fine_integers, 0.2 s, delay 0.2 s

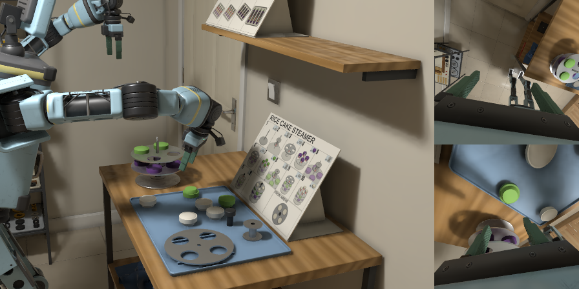R 539 -255 114, -24 24 -94, -73 -69 1, 69. L 481 310 404, 0 0 -100, 0 -100 0, 110. Base. Camera -163 -1718 725, 46 83 -32, 88 -48 2
53933,-25539,11352,-27283,11785,4784,6922,48074,30969,40366,31395,6,31,11000,0,0,0

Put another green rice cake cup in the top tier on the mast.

53807,-26584,10103,-24300,14779,5726,6922,48095,30952,40337,31400,6,20,11000,2,-8,-1
